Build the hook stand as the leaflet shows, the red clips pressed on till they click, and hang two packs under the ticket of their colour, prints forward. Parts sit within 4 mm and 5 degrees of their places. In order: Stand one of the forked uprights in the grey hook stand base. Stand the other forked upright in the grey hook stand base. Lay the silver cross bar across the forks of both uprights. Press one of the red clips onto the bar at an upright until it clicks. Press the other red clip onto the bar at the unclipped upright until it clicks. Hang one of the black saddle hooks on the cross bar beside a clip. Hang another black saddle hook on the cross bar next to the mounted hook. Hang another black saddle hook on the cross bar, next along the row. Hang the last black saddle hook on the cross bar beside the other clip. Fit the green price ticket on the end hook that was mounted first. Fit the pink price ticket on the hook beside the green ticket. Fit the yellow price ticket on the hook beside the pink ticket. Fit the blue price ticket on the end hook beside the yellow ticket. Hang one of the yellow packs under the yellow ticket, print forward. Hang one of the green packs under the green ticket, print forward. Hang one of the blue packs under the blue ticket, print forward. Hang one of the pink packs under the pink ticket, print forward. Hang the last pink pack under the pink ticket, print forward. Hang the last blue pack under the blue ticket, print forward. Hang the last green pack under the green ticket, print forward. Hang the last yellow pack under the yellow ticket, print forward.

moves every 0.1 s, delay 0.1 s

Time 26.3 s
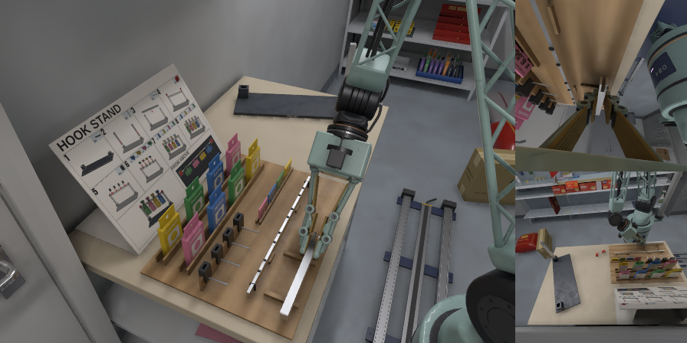C540 R536657376470571437591500458015e577485395

R495482526500499501500
R492481538501498502500
R491479546504495503500
R490479550507492505500
R489479551512489508500
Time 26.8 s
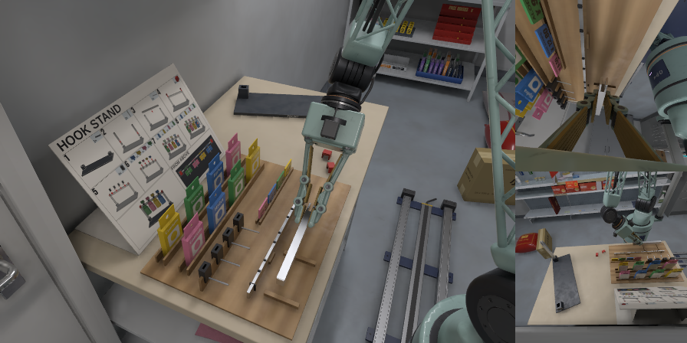C540 R533646396473574438594506466015e580483391

R489480551515487510500
R490480550517485511500
R489480552518484511500
R489480553518484511500
R489480553518484511500
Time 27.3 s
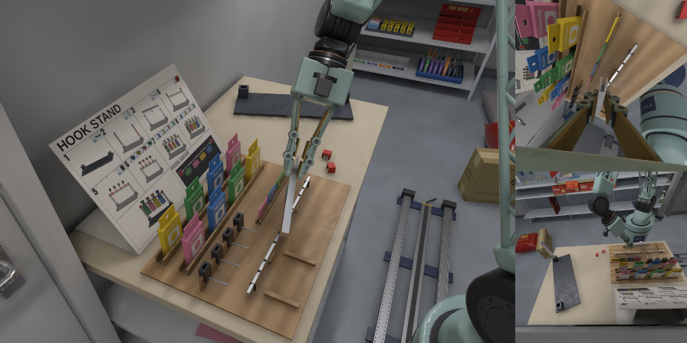C540 R528636421474584452596527495015e582480386

R489481553518484512500
R488481553519484512500
R488482554519484512500
R488482553519484511500
R488483554519484511500
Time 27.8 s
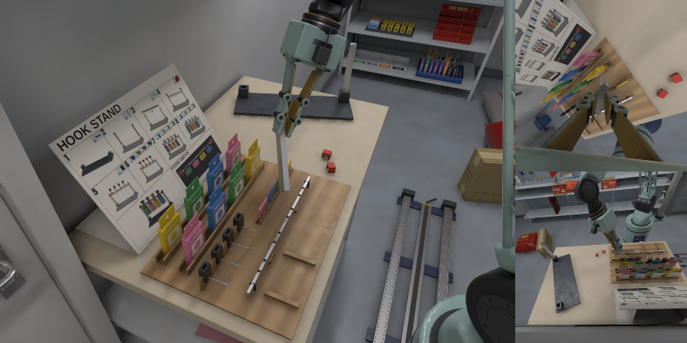C540 R522626449469591472584540535015e584479385

R488483554519484512500
R489486555519484512500
R489489556519485512500
R488492556519485512500
R489494557519484512500
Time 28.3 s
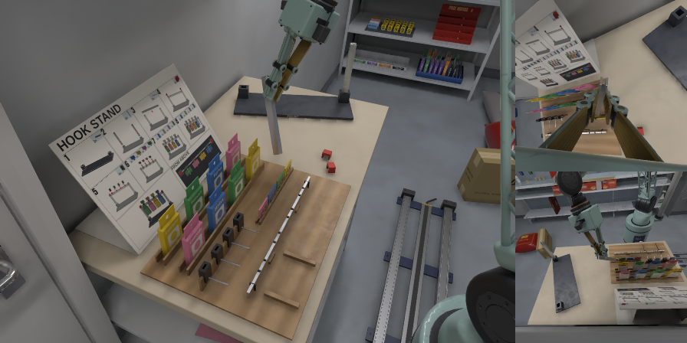C540 R515618481456589491557536574015e585482393

R488496557519484513500
R487497557519484513500
R488496557520485513500
R487496556519485512500
R487495556518486511500
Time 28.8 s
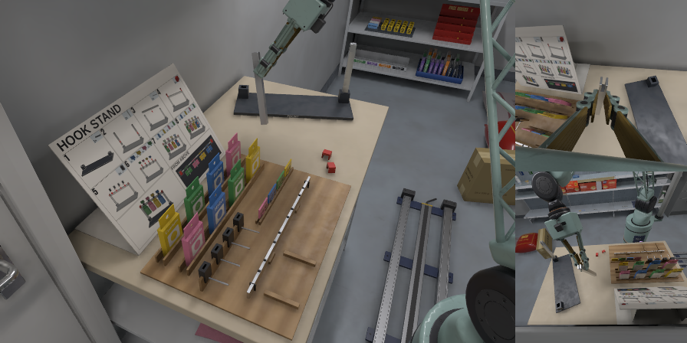C540 R509615511440580501523517596015e586492409

R487496556515488510500
R487496556512492509500
R487497556509495507500
R486497556506498505500
R486498554
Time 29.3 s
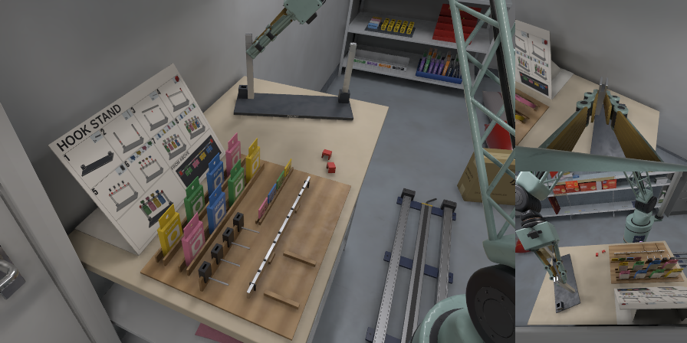C540 R503613537432573503506502600015e585509430

R488499545
R490500534
R494503521
R497506512
R499506504
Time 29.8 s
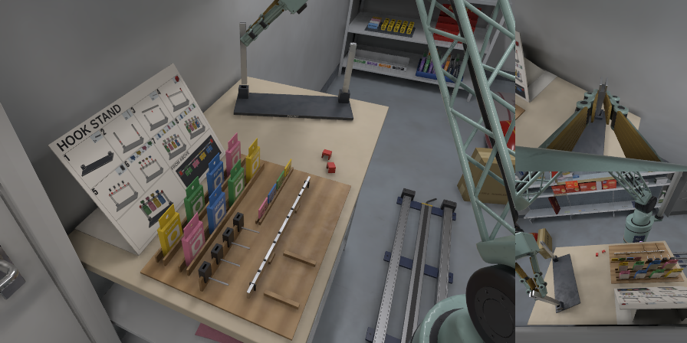C540 R498613556430572504507501600015e582521441

R500505501
R500503500
hold
hold
hold
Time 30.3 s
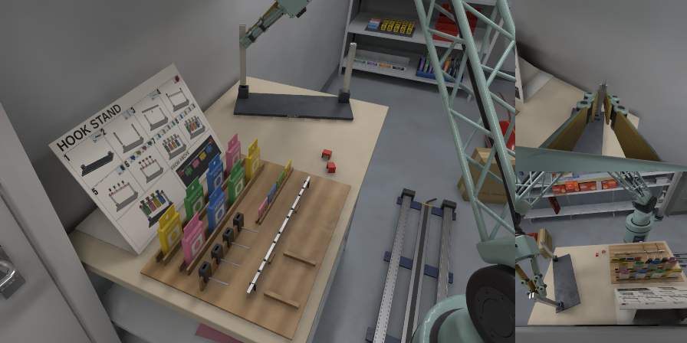C540 R498615556430571505508500600015e582521441

hold
R500501500
R501503500
R502505500
R502506499
R501506499
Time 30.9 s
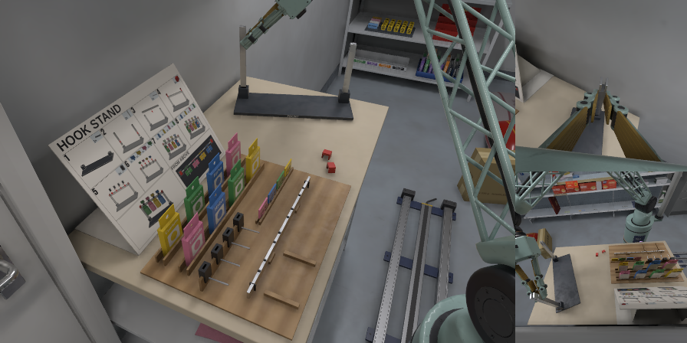C540 R499617556430571505507500600015e583522442

R500505500
R500505500
R500506500
R500506500
R501505500
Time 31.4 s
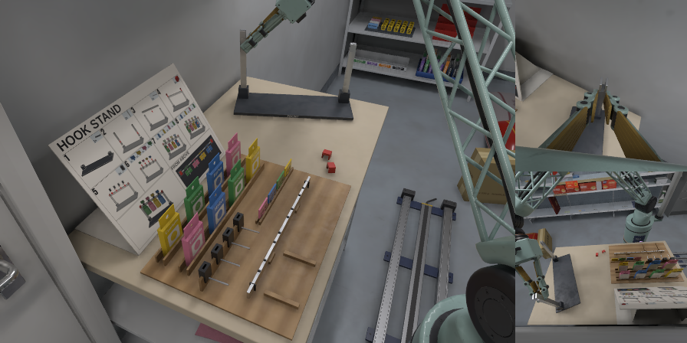C540 R499620556430571505507500600015e582523443

R501505500
R500505500
R500505500
R500505500
R500505500
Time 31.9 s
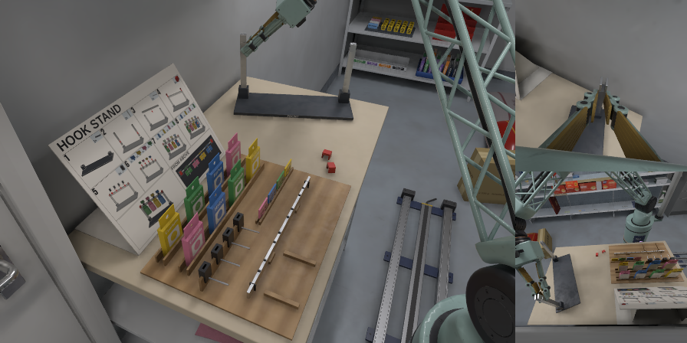C540 R499623556430571505507500600015e582523443

R500506499
R500505499
R500506500
R500506500
R500506500
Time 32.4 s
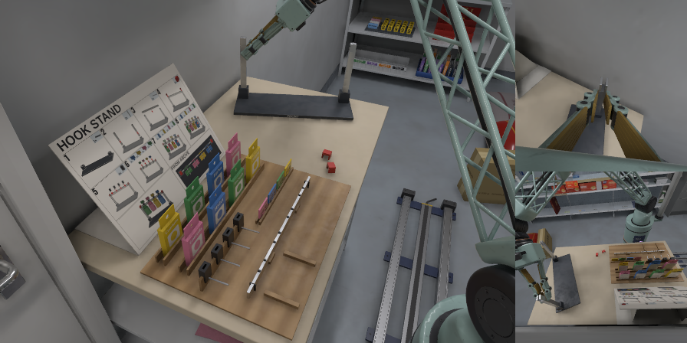C540 R499626556430571505508500600015e582524444

R500506500
hold
R501504500
hold
R500500500
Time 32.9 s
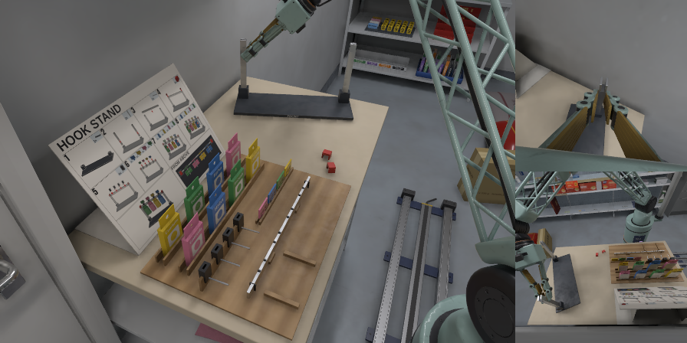C540 R499627556429571505507500600015e582524444

hold
hold
hold
hold
hold
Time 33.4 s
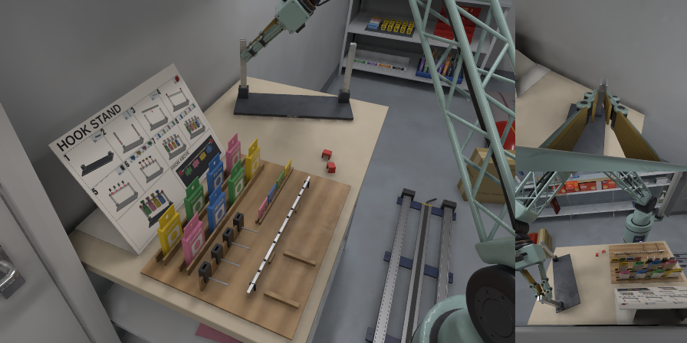C540 R499627556430571505508500600015e582524444

R500500500500500500515
R500500500500500500511
hold
hold
hold
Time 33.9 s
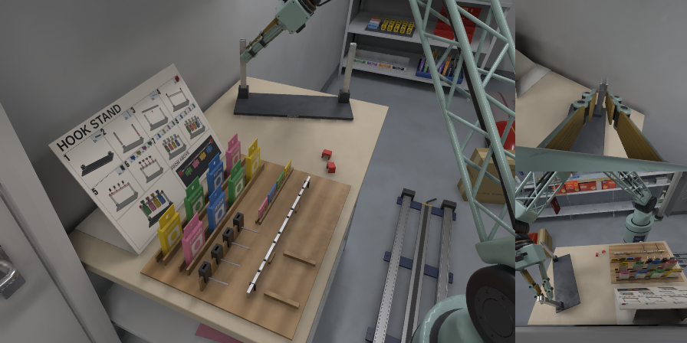C540 R499627556430571505508500600027e582525444

R504496500
R509491499
R514486498
R516485497
R516490489
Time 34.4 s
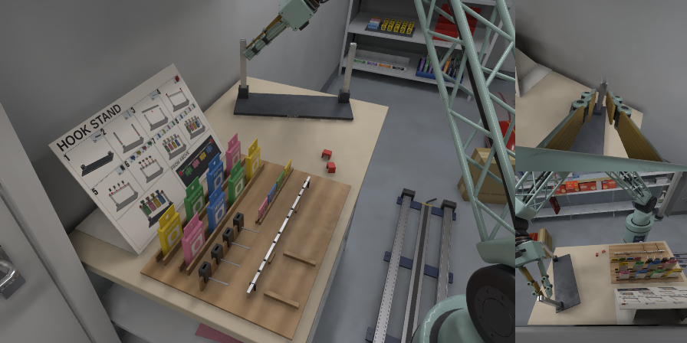C540 R503623556430571506508500600026e585521442

R515497478500499499492
R516504465500497498500
R518506456501494497500
R518508451502491496500
R516509448502488494500
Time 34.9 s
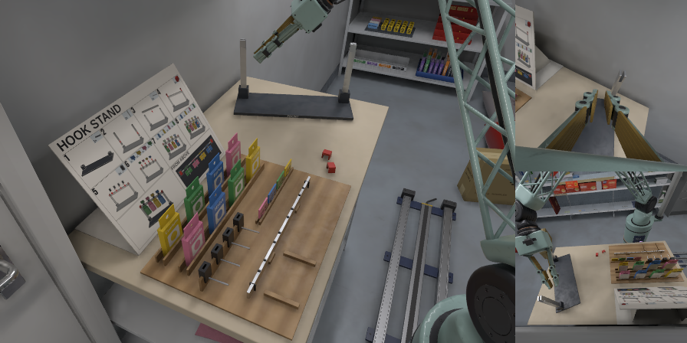C540 R513624536431572504501496600018e590508430

R514509447501487493500
R511509447501486492500
R508510447501484491500
R506510446501484491500
R505511446502484492500
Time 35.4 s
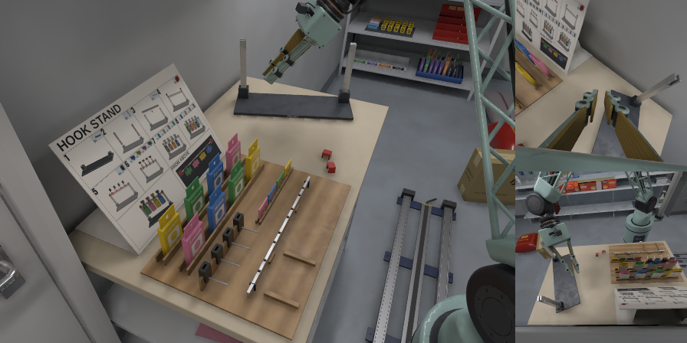C540 R518628511439579494480491598018e589497417

R504510446502485492500
R503511446501485492500
R502511446501485492500
R502511446502485492500
R501511446502485492500
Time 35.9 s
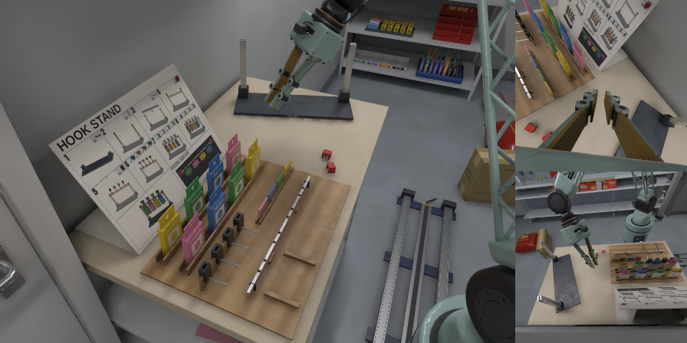C540 R520634482451586486455489589018e586488403

R502511446502485492500
R502511447502485492500
R502510446502485492500
R502511446502485492500
R502511446502485493500
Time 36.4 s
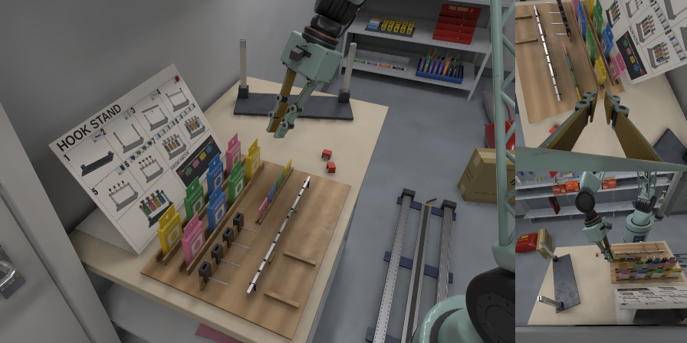C540 R521640453466592481433490574018e581481388

R502511446502486493500
R502510447502486493500
R501510447502486493500
R501511446502486493500
R502511447502488494500
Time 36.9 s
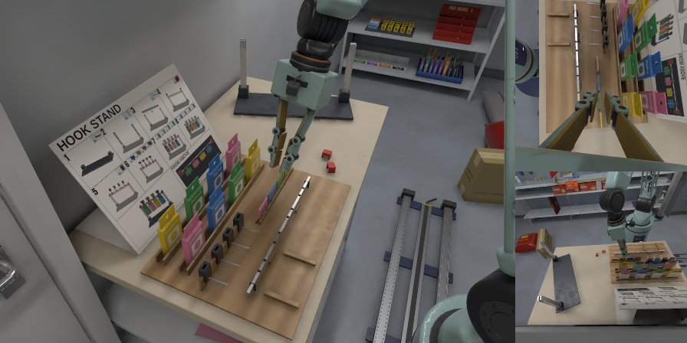C540 R522647421484597481414496552018e577475372

R502512447501490495500
R502511450500493496500
R502510458499496498500
R501508468
R501508481
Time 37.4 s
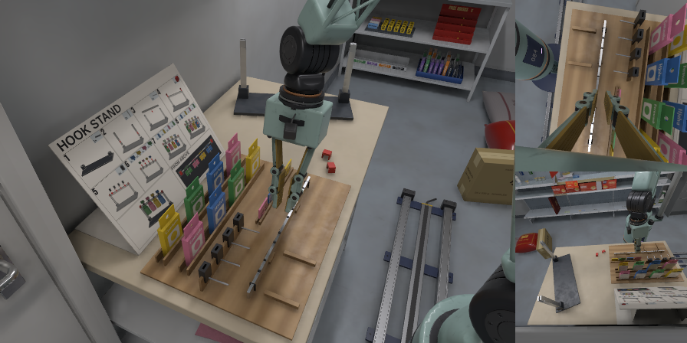C540 R523653397491598483409499542018e574473361

R500508491498500500500
R500506498
R499504499
R500502500
hold
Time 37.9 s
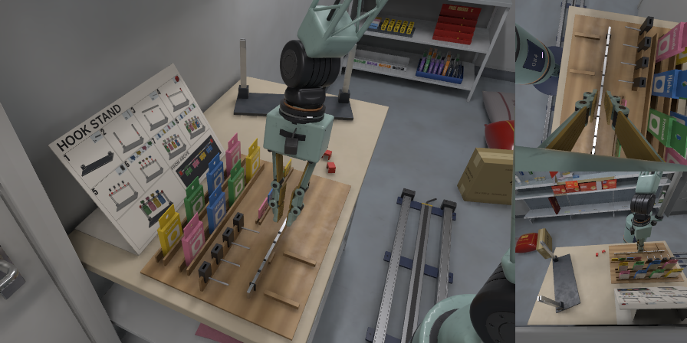C540 R523656395492598481409500542018e572473363

hold
hold
R500504501
R500508501
R500514501
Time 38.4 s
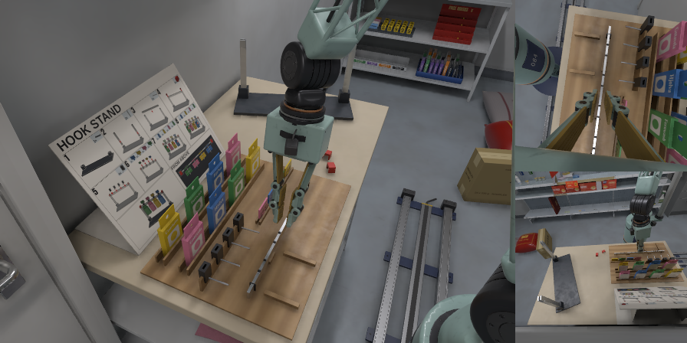C540 R523658395491598481409500542018e571474364

R500517500
R500515500
R500510500
R501505500
hold
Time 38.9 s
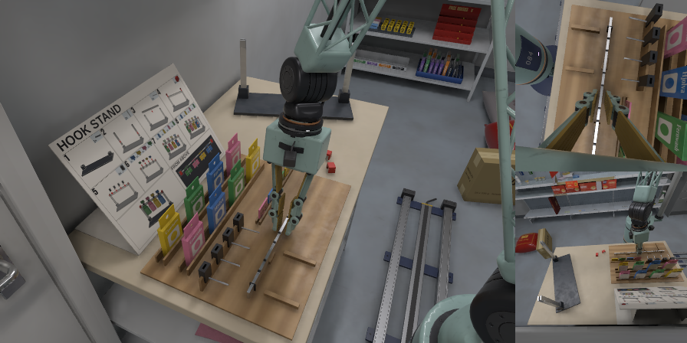C540 R523664395492598481409500542018e566477370

hold
R499500500501499500482
hold
R500500500500500500500
hold
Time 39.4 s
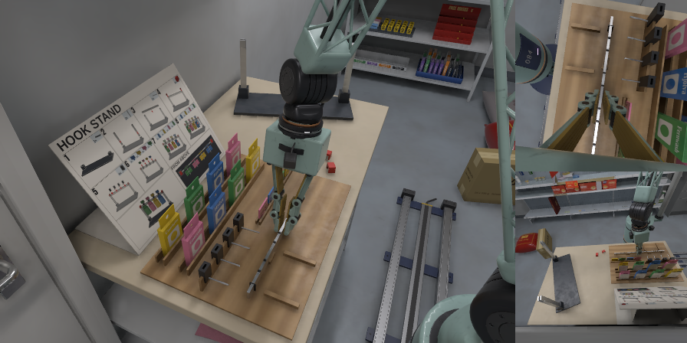C540 R523664395491598481409500541005e566477369

hold
hold
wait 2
R500493500
R500487501
R501482503
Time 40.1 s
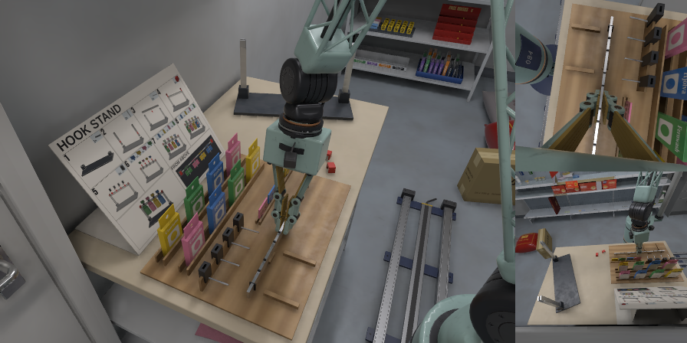C540 R523662395492598481409500541005e568476367

R501480506
R503476515499501500500
R504473526500502500500
R505471536500505500500
R506470542500508499500
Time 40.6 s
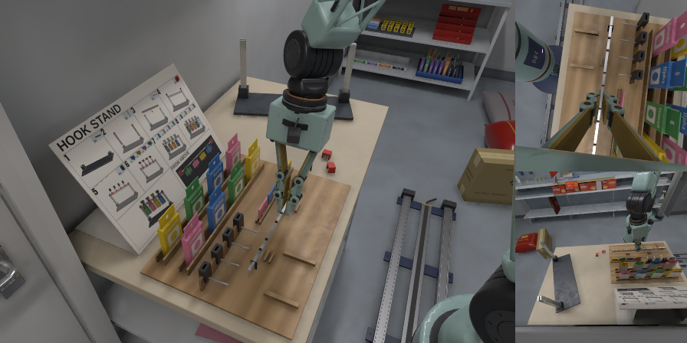C540 R525648405490598481410499545005e577472363

R507472546500510499500
R507475548501512499500
R508477549501513499500
R508479549501513499500
R508481551501513499500
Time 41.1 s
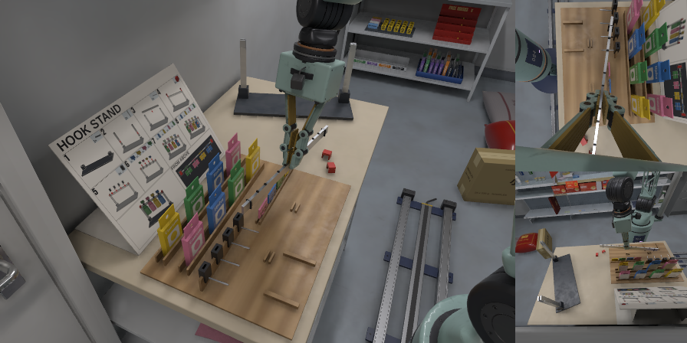C540 R529634431486598483422500563005e583473368

R507482551501514499500
R507483551502514499500
R507484552502513499500
R507485552502513500500
R507485552501513500500
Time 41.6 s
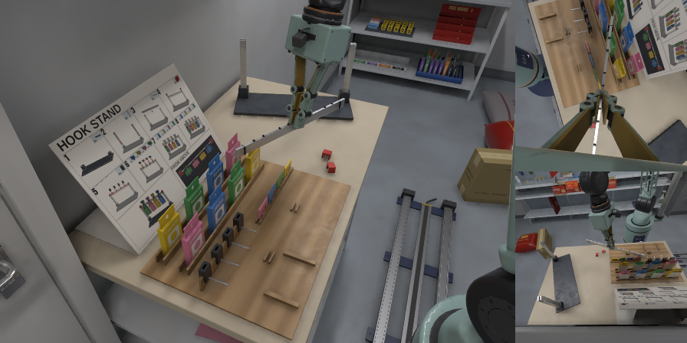C540 R533625456484598486438501579005e585476379

R506485552501514500500
R505485553502514500500
R504486553502513500500
R503486553502513500500
R502487554502514500500
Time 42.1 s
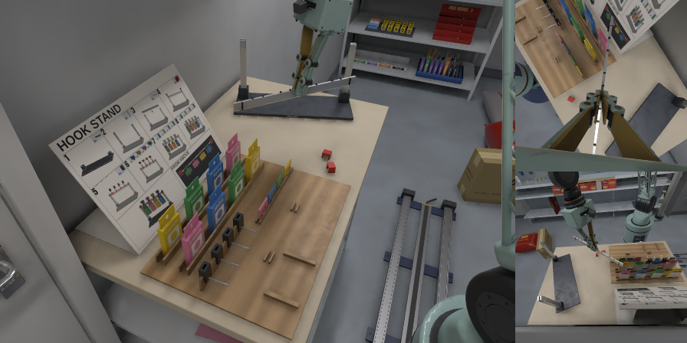C540 R536616487481598491462501592005e586482393

R502488553502514500500
R503489553502513500500
R503491554502513500500
R503491554502513500500
R503491554502514501500
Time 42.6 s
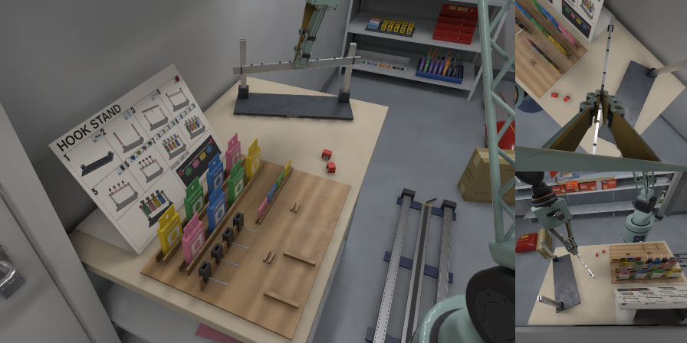C540 R538610512480598495484502599005e585493410

R503491554502513501500
R503491554502512501500
R503492553502509500500
R504493552502507500500
R502496544502505501500
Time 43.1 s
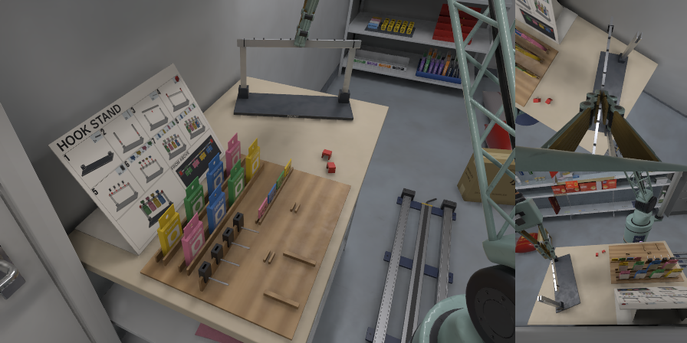C540 R541605541480598499504502600005e584508430

R501499533
R500502519
R500505509
R500505503
R500504501
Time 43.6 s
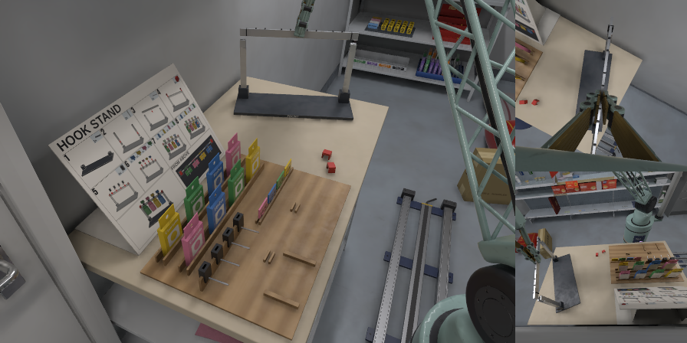C540 R542606553479598501507501600005e584516437

hold
hold
hold
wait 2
R500501499
R500503499
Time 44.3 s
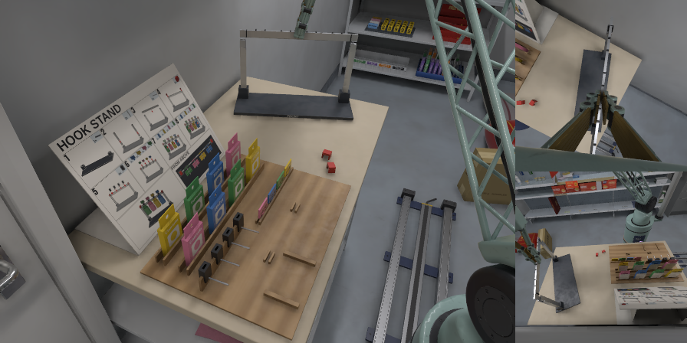C540 R541606553479598501507500600005e584516437

R501505499
R501505499
R501505500
R500504500
R499506500
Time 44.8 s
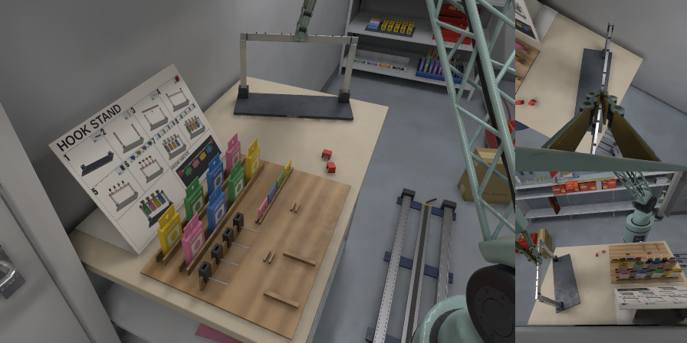C540 R542609553481598501507500600005e584516437

R499507500
R500507501
R500506500
R500506500
R500499500500500500500
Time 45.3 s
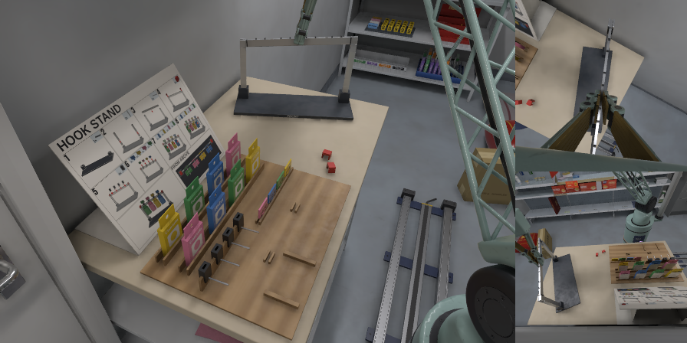C540 R542612553481598501507500600005e584516437

R500499500500500500500
hold
hold
hold
hold
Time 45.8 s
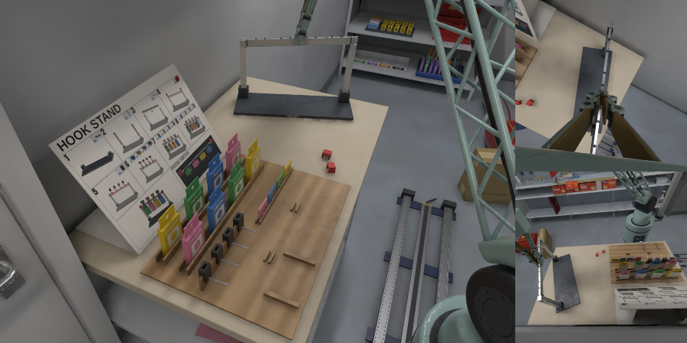C540 R542612553481598502507500600005e584516437

R500499500500500501500
hold
R500498500500500500500
hold
R499499500
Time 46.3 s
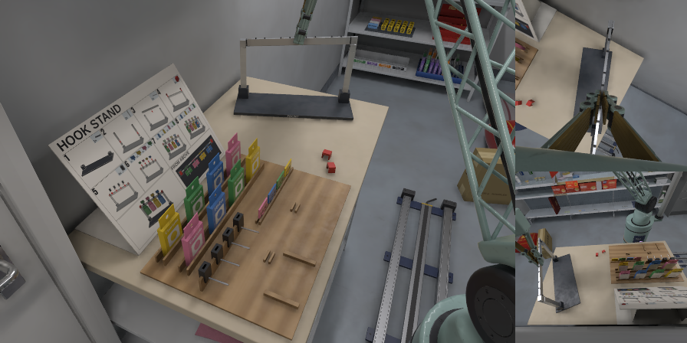C540 R542611553480598502507500600005e584516437

hold
hold
R501502500500500501500
R501504500500500502500
R501505500500500503500
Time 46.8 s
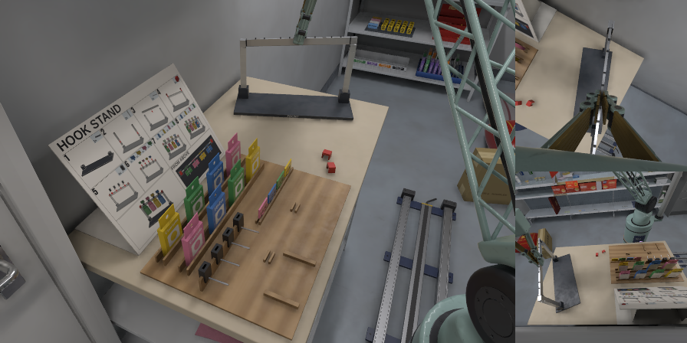C540 R541613553479598501507500600005e584516437

R500505500500500503500
R501505500500500502500
R501505500500500502500
R501505500
R500504500500500501500
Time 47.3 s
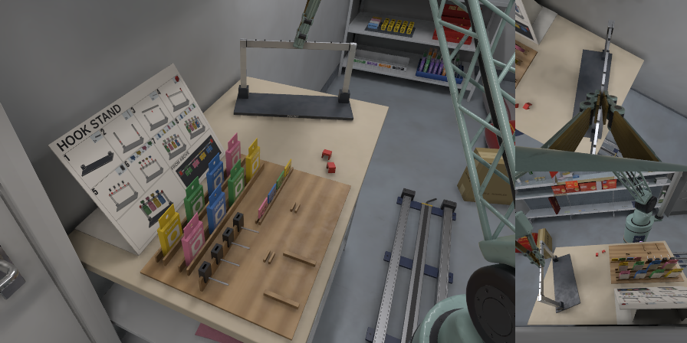C540 R542615553474597502507500600005e587516437

R499503500
hold
R499503500500500500500
R500500500
hold
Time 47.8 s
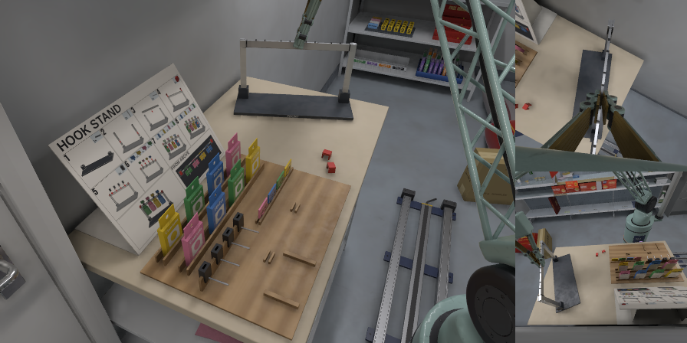C540 R542615553474597502507500600005e587515437

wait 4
R499500500500500499514
R499500500500500499510
hold
hold
R500498500
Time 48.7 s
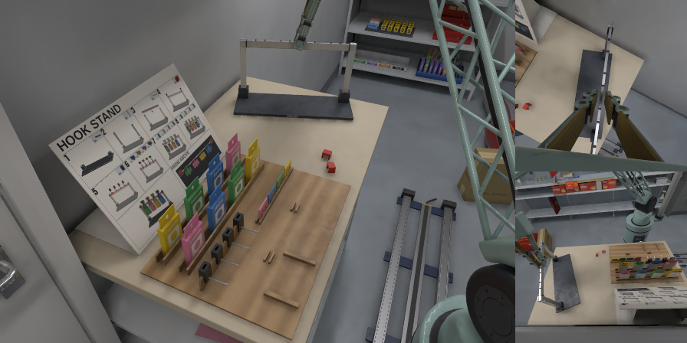C540 R542615553475597502507500600016e586516437

R501492500
R501486499
R501482497500500501500
R500482491500501501500
R500481479500504501500
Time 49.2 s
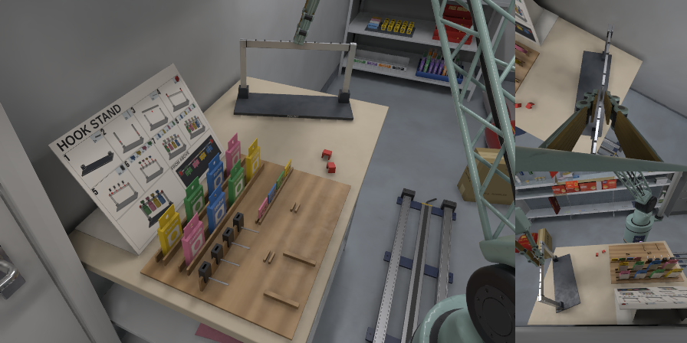C540 R542609552474597502508500600016e587513434

R500481468500509500522
R502482462501515500500
R503486459501519500500
R506493455501524500500
R507501454501527500500
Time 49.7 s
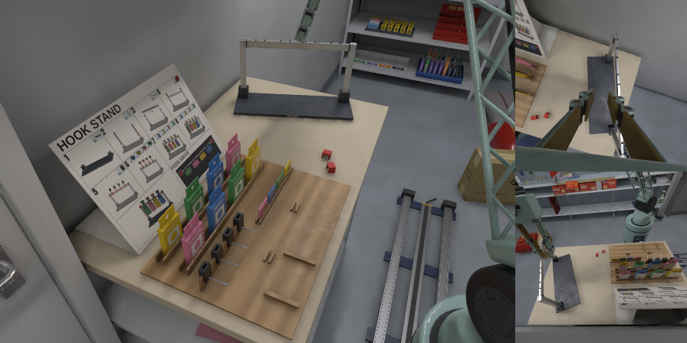C540 R543601531475596512538498593038e590491409

R509511455501527501500
R510519458500527500500
R511524460500528500500
R510526461500528500500
R510526463500526500500
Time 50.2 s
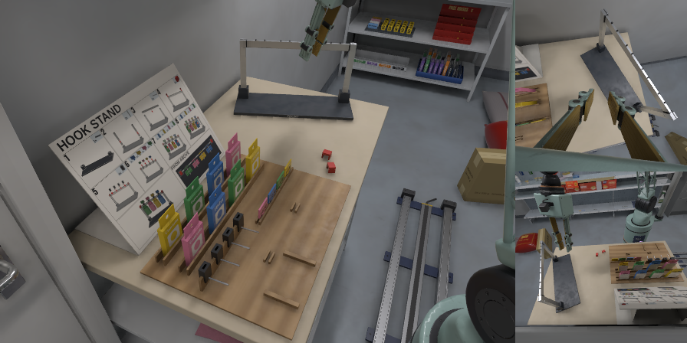C540 R547610511481595526576497565038e592478384

R509526466500525499500
R508523468500523499500
R507522471500522500500
R507521473500521500500
R507522474499520500500
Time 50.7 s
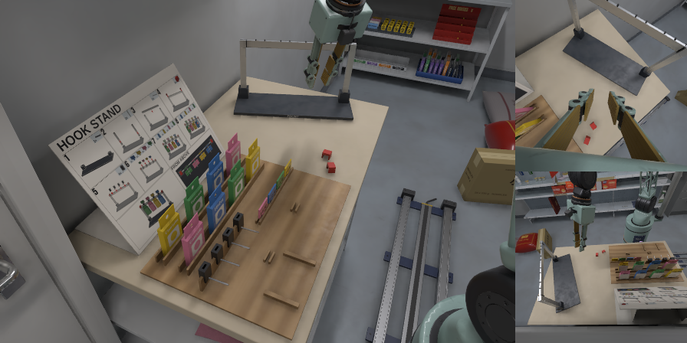C540 R552624492494594535598498522038e590474374

R507521474499519500500
R507521475500519500500
R506521476500519499500
R506522477500519500500
R506523477500519500500
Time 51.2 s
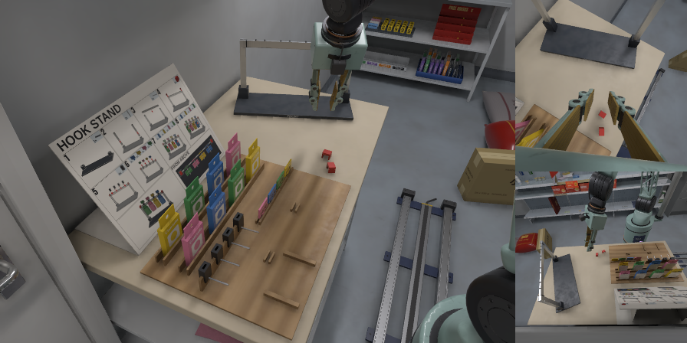C540 R555634480505593536600499490038e586473372

R506526476500519500500
R505530477500519500500
R505533481500516500500
R504535485500511500500
R502530491499506500500
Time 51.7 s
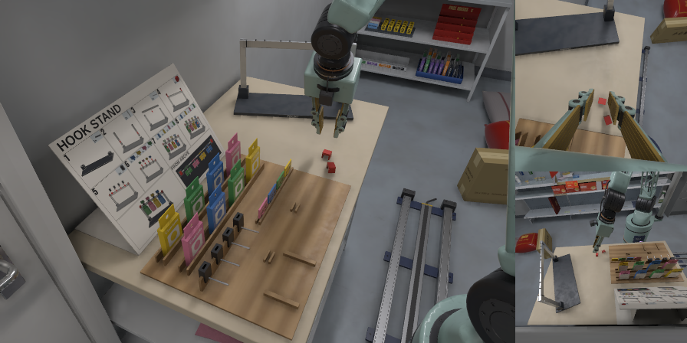C540 R558652468516592535591500459038e578477378

R501521496499503500500
R501513498
R500507499
R500502500
hold
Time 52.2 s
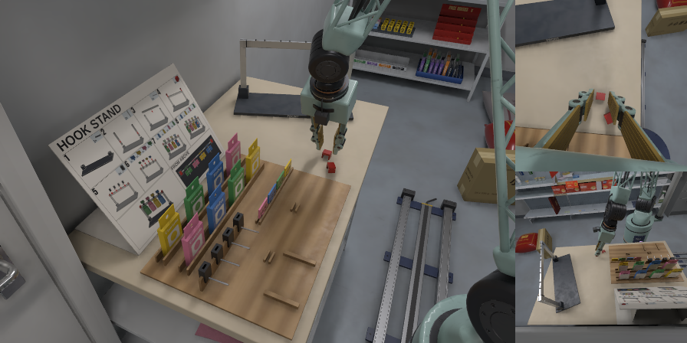C540 R559658467517593534590500456038e575480383

hold
hold
R499506500
R499513500
R499516500
